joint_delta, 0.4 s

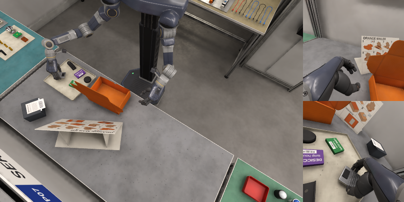R joints 57 52 -43 57 62 -74 -53, 566 -438 25, 0 0 -100, 87 49 0, 49, tips 15 16 124, 24 79 125, 6 79 125, -10 41 57, -22 41 52. L joints 41 30 -17 111 41 -89 37, 525 256 206, 30 -64 -71, -91 -42 0, 35, tips 15 -22 125, 23 -72 126, 6 -72 125, -10 -40 66, -22 -39 60. Torso joints 600. Base. Camera 955 482 1183, -41 -15 -90, -45 89 5

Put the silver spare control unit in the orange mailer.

R502532513533503453539486t501520497i499489499m500490498r499503499l500501499 L500500500500500500500501t500500500i500500500m500500500r500501500l500499499 B500500500
